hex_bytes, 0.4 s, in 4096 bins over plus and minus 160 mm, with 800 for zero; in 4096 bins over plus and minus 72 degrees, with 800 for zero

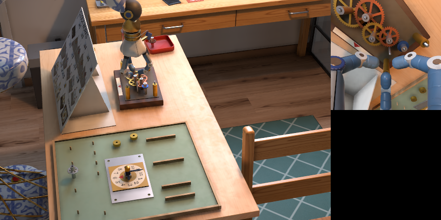R -129 1071 1676, 0 100 0, 41 0 -91, 24, tips 0 -20 133, 17 10 132, -17 10 133. Base. Camera 1183, -1 59 80, 100 2 0

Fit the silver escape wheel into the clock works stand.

800800800800800800D518008008008008008008008008008023B2802
